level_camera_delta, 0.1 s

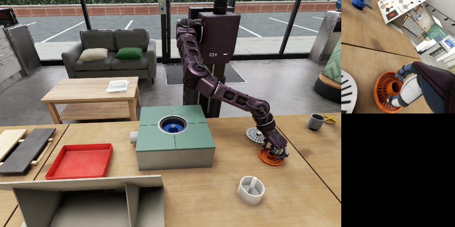R 399 552 513, 0 100 0, 72 0 -70, 45, tips 13 11 104, 20 68 105, 5 68 106, -9 35 54, -19 34 49. Base. Camera 567, -1 57 82, 100 1 0

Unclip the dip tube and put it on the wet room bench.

R500477499500500500501t500499500i500502500m500501500r500500500l500500500 B500500500
